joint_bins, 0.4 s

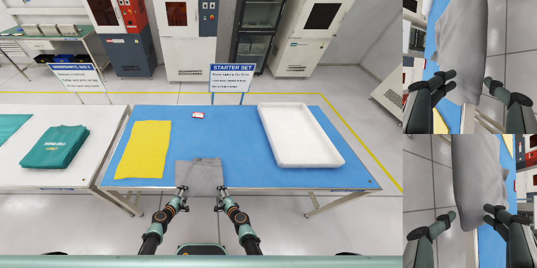R joints -17 -8 70 67 -14 -74, 415 -104 20, 73 29 -62, 65 0 76, 50, tips 0 -34 146, 12 33 147, -12 33 147. L joints -16 -8 69 73 -19 -80, 416 92 20, 71 -36 -60, -65 0 -76, 50, tips 0 34 146, 12 -33 147, -12 -33 147. Torso joints 939. Base. Head 0 50. Camera 130 0 896, 64 0 -77, 0 -100 0

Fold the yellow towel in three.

110 131 145 137 125 120 102 128 128 128 128 128 128 128 128 128 110 131 146 133 125 125 102 128 128 128 128 128 128 128 128 128 128 128 128 128 128 128
